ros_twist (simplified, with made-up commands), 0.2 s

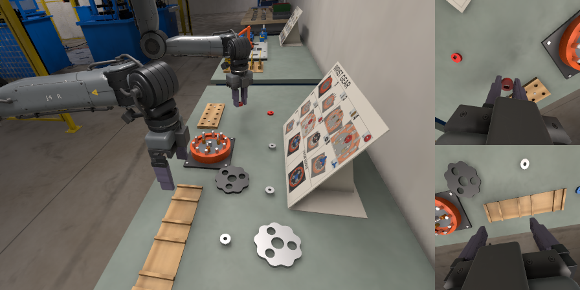R 270 -255 157, 0 0 -100, 0 -100 0, 94. L 377 214 104, 1 0 -100, -80 -60 0, 26. Base. Camera 465 -614 506, -19 78 -59, 98 18 -7

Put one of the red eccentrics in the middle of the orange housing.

right_twist: {linear: {x: 0.000, y: 0.000, z: 0.000}, angular: {x: 0.00, y: 0.00, z: 0.00}}
right_gripper: {position: 0.094}
left_twist: {linear: {x: -0.065, y: -0.152, z: 0.027}, angular: {x: 0.00, y: -0.03, z: -0.41}}
left_gripper: {position: 0.000}
cmd_vel: {linear: {x: 0.000, y: 0.000}, angular: {z: 0.00}}
